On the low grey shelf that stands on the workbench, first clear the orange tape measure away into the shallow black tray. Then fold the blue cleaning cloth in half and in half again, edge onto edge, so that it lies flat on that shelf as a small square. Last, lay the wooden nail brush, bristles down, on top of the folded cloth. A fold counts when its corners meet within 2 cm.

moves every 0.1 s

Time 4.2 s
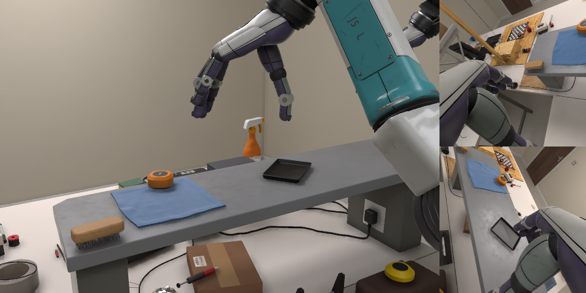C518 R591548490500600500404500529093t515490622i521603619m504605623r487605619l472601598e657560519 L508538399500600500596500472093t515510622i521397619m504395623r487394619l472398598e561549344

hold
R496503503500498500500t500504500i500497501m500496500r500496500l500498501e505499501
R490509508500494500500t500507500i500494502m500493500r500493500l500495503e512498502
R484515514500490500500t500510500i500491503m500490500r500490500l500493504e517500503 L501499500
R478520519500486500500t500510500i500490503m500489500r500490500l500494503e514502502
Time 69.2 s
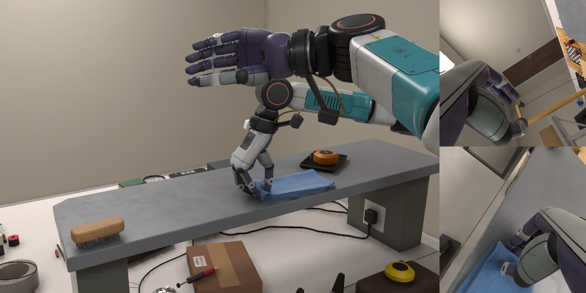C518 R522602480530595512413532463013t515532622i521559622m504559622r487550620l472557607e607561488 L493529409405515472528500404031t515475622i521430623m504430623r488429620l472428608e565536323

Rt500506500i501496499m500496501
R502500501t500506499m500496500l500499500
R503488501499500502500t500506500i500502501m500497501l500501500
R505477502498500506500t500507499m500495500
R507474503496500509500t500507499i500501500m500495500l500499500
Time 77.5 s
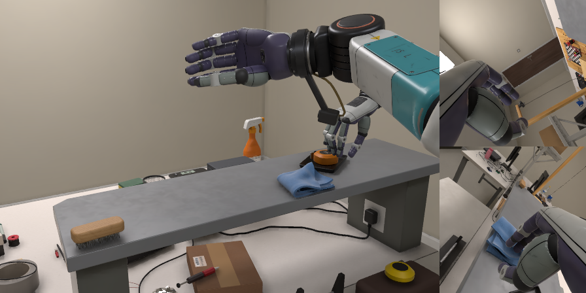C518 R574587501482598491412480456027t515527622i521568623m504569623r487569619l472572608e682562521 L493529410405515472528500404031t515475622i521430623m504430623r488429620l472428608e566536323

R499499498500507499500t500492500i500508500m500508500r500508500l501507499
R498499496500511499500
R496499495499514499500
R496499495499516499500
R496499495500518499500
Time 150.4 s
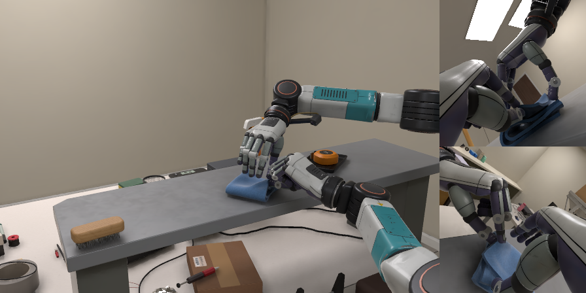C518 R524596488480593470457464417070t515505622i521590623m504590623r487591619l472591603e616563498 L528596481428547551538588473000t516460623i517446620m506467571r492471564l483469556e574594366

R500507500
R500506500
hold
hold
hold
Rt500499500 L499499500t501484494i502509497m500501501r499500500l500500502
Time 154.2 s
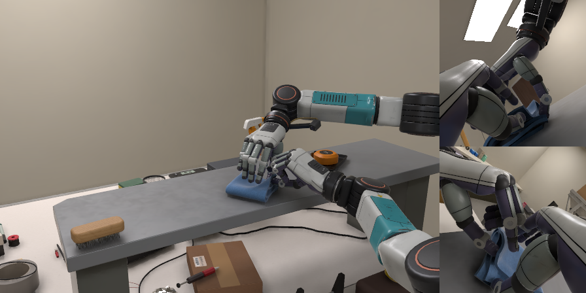C518 R524598488480593470457464417071t515505622i521590623m504590623r487591619l472590604e616564498 L530596488428547551538588473001t515467622i516438622m506464587r491469578l481467570e575591373

Rt500500501
hold
hold
Rt500499500
R500500500 L500500500
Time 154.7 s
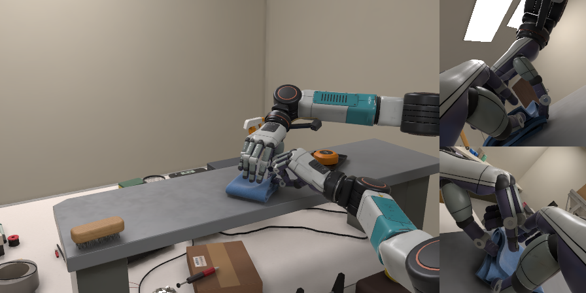C518 R525598489480593470457464417070t515506623i521590623m504590623r487591619l472590604e617564498 L531596488428547552538588472001t515467622i516438622m506464587r491469578l481467570e575591373

R499500499 L499500499
hold
Rt500499499
hold
hold
hold
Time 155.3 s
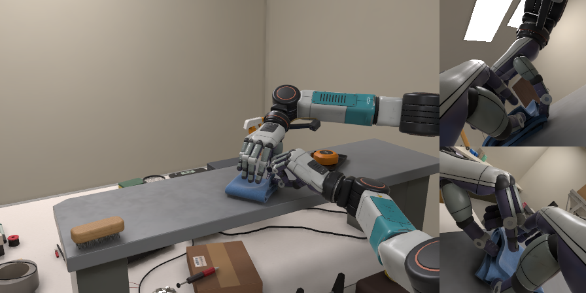C518 R524598488480593470457464417071t515505622i521590623m504590623r487591619l472590604e616564497 L530596487428547551538588473001t515467622i516438622m506464587r491469578l481467570e575591373

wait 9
Rt500500501
Rt500501500
hold
hold
hold
hold
hold
Lt500499500i499495501
L502500500t500495500i499497501
L503501500t500494500i500499500
Rt501500500 L503501499i500503500
L502501499t500495500
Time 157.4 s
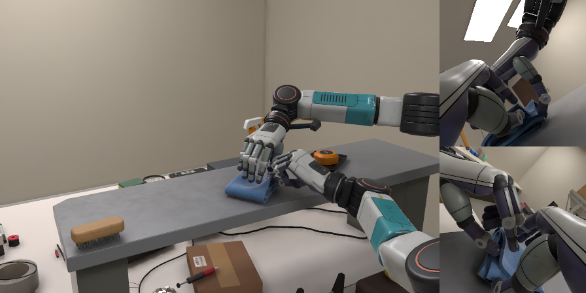C518 R524598488480593470457464417069t515506621i521590623m504590623r487591619l472590604e616564498 L531596487428547551538588473000t515462622i516436622m506463587r491469578l481467570e575591373

L501502499t500495500i500501500
L502501499i500502500
L502501499t500494499i501504499
Lt500493499i501505499
hold
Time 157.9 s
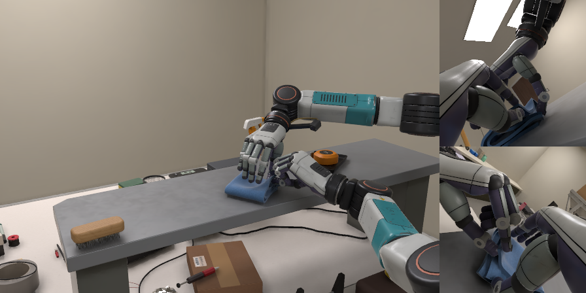C518 R524598488480593470457464417069t515506621i521590623m504590623r487591619l472590604e616564498 L532597487428547551538588473000t515459623i516441622m506462588r491469578l481467570e575592373

Lt499493499i499496501
L501500501i499496501
L503500501i499500500
L503501502i501504499
Rt499500500 L503502503
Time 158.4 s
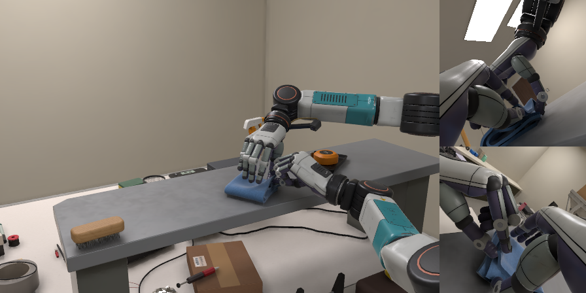C518 R524598488480593470457464417069t516506621i521590623m504590623r487591619l472590604e616564498 L532597487428547551538588473000t516459624i516440622m506462588r491469578l481467570e575592373

L503502503i500503500
L502501502i499495501
L501501501
Rt500499501 Li500499500
Lt500495498i501504499
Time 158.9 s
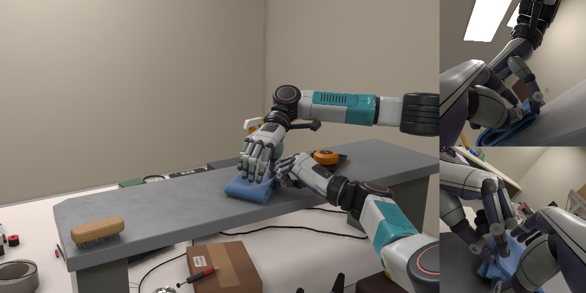C518 R524598489480593470457464417070t515506622i521590623m504590623r487591619l472590604e616564498 L533598489428547552538588473000t516459624i516439622m506462588r491469578l481467570e576593374

R500499499t500499500 Li500503500
Lt499496498i499497501
hold
Lt499497498i500501500
Li501504499
Li501505499
L501499500t499498499
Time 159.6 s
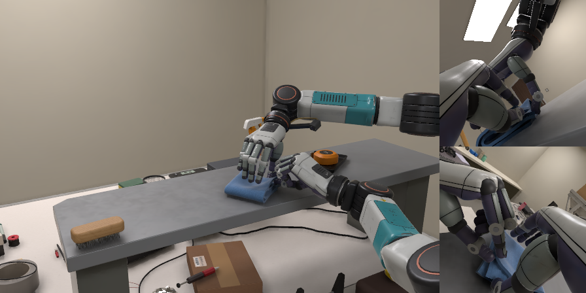C518 R524598488480593470457464417070t515505622i521590623m504590623r487591619l472590604e616564498 L533598489428547551538588473000t516459623i516441621m506462587r491469578l481467570e576593374

L501498501t499499499i499496501
L502498502i499498500
L502498502i500502500
L501499502i500502500
L501499503t499499500i499497501
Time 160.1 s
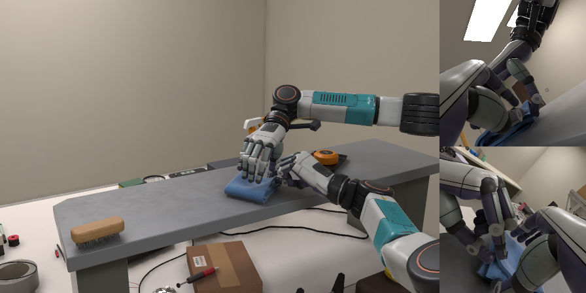C518 R524598488480593470457464417070t515505622i521590623m504590623r487591619l472590604e616564498 L533598489428547551538588473000t516460622i516441622m506463587r491469578l481467570e576592375

L502499503i500498500
L502500502i500503499
R501499499 L502500501i500503499
Li499496501
R499500499
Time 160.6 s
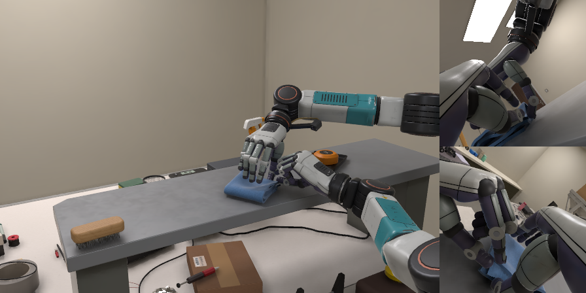C518 R525598489480593470457464417070t515505622i521590623m504590623r487591619l472590604e617564498 L534598491429547552538588472000t515461623i516441621m506463587r491469578l481467570e577593376

hold
R500499499 Li500501500
Li501504499
Li501505499
R502499501 L501499500
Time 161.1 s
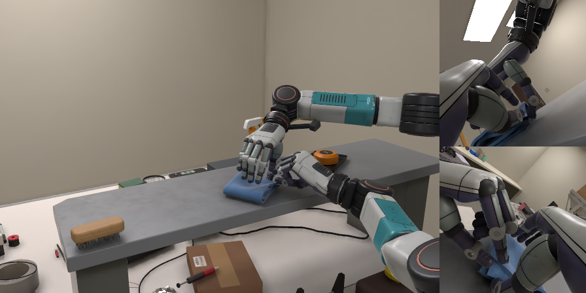C518 R524598488480593470457464417070t515505622i521590623m504590623r487591619l472590604e616564497 L533598491428547551538588473000t515461623i516440622m506463587r491469578l481467570e577593376

Li499496501
R501500500
Li499497501
Li500502500
Li501504499
Li501505499
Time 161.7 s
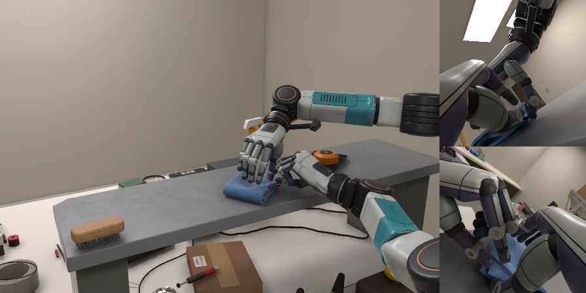C518 R524599488480593470457464417070t515505622i521590623m504590623r487591619l472590604e616564498 L534598491428547551538588473000t515461623i516440622m506463587r491469578l481467570e577593376

hold
Li499496501
hold
Li500498500
Li501504499
Li500501500
Li499496501
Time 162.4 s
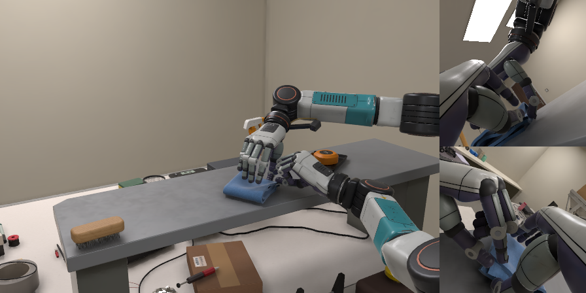C518 R524599488480593470457464417070t515505622i521590623m504590623r487591619l472590604e616564498 L534598491428547551538588473000t515461623i516440622m506463587r491469578l481467570e577593376

Li499496501
Li500501500
Li501504499
Li501505499
hold
Li499496501
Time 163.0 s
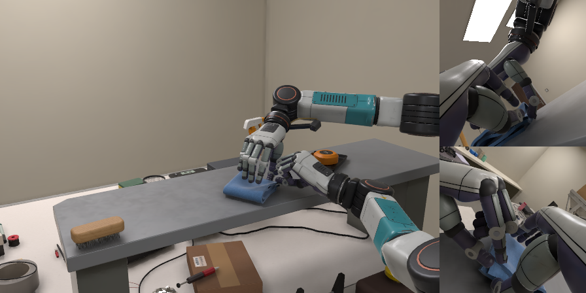C518 R524599488480593470457464417070t515505622i521590623m504590623r487591619l472590604e616564498 L534598491428547551538588473000t515461623i517442621m506463587r491469578l481467570e577593376

hold
Li499497501
Li501503500
Li501504499
Lt500501499
L501499500t499506499i499498500
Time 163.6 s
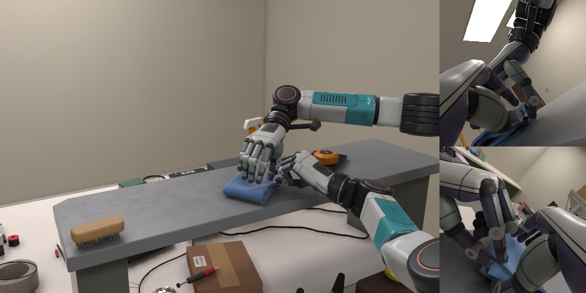C518 R524599488480593470457464417070t515505622i521590623m504590623r487591619l472590604e616564498 L534598491428547551538588473000t515461623i517441621m506463587r491469578l481467570e577593376

L503497499501500502500
L505496498t500504500
L507497497e498498498
L506498494
L503499489
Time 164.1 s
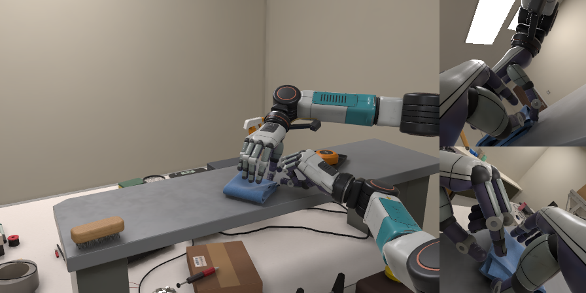C518 R524598488480593470457464417070t515505622i521590623m504590623r487591619l472590604e616564498 L536597489428545552537589473000t515466622i516438622m506463587r491469578l481467570e576592375

L499500485
L494501483
L491502485
L490502489
L490501494
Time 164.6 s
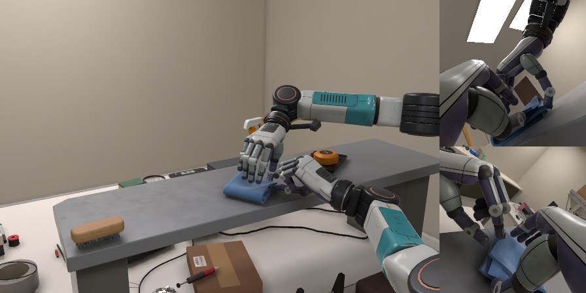C518 R524599488480593470457464417070t515505622i521590623m504590623r487591619l472590604e616564498 L533598482428546552537589473000t515466622i516438622m506463587r491469578l481467570e574594367

L492500498e498496499
L493499500e498495502
L495499502
L497500502
L499499501
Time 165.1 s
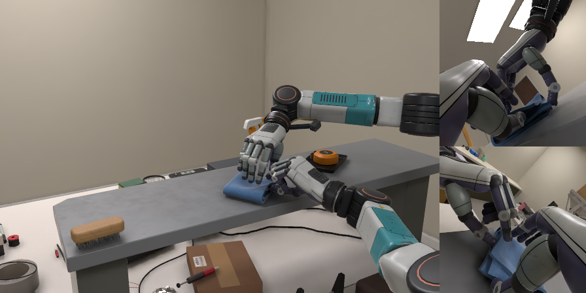C518 R524599488480593470457464417070t515505622i521590623m504590623r487591619l472590604e616564498 L529598482428546552537589473000t515466622i516438622m506463587r491469578l481467570e573592367

L500497500
L500496500
L499496500
L499495500
L499495501
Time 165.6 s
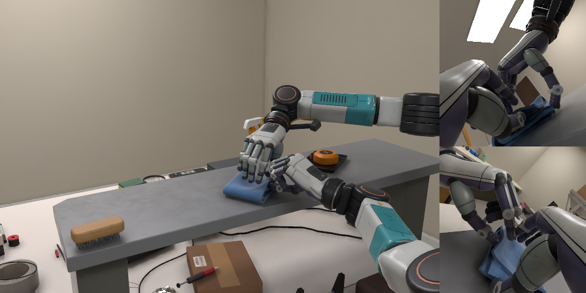C518 R524599488480593470457464417070t515505622i521590623m504590623r487591619l472590604e616564498 L528596482428546552537589473000t515466622i516438622m506463587r491469578l481467570e573592368

L499496501
L499497501
hold
hold
hold
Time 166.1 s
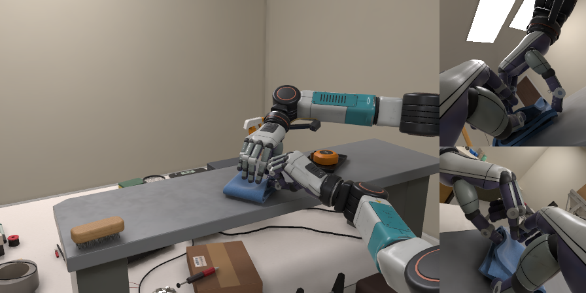C518 R524599488480593470457464417070t515505622i521590623m504590623r487591619l472590604e616564498 L528595482428546552537589473000t515466622i516438622m506463587r491469578l481467570e573591368

hold
hold
hold
L501499503
L501499503
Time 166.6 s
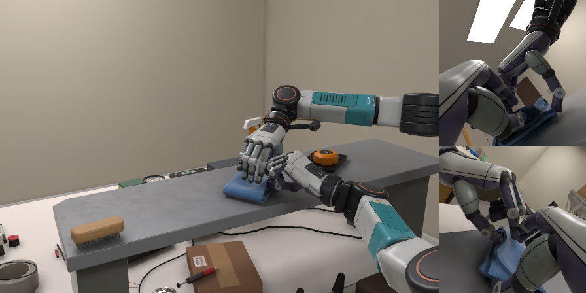C518 R524599488480593470457464417070t515505622i521590623m504590623r487591619l472590604e616564498 L528595483428546552537589473000t515466622i516438622m506463587r491469578l481467570e573591368

hold
hold
hold
R500499499
hold
hold
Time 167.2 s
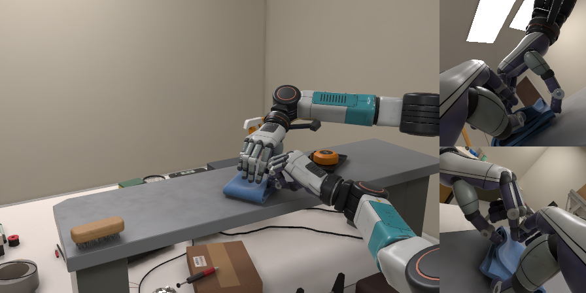C518 R524598489480593470457464417070t515505622i521590623m504590623r487591619l472590604e616564497 L528595483428546552537589473000t515466622i516438622m506463587r491469578l481467570e573591369

hold
hold
hold
hold
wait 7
R501499499 L501499499
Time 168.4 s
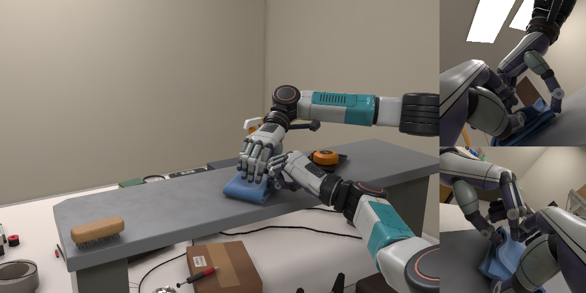C518 R524599489480593470457464417070t515505622i521590623m504590623r487591619l472590604e616564497 L528595483428546552537589473000t515466622i516438622m506463587r491469578l481467570e573591369

hold
R500500500 L500500500
R499500499 L499500499
hold
L500499499
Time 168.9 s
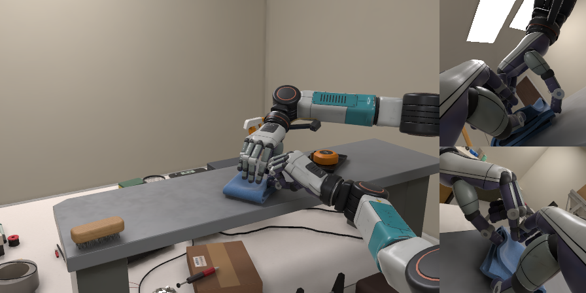C518 R524598488480593470457464417070t515505622i521590623m504590623r487591619l472590604e616564497 L528595483428546552537589473000t515466622i516438622m506463587r491469578l481467570e573591368

hold
hold
hold
hold
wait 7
L502500500500500499500t500495500i499495501
